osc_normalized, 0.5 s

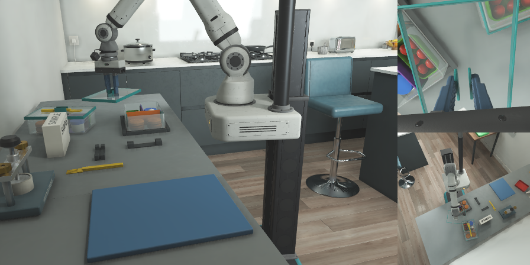R 542 -91 123, 0 -1 -100, 94 -35 0, 22. Base. Camera 291 1267 383, -7 -95 -32, -100 7 -2

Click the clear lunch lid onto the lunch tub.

[-0.422, 0.301, -0.030, -0.005, -0.005, 0.465, 0.71, 0.000, 0.000, 0.000]
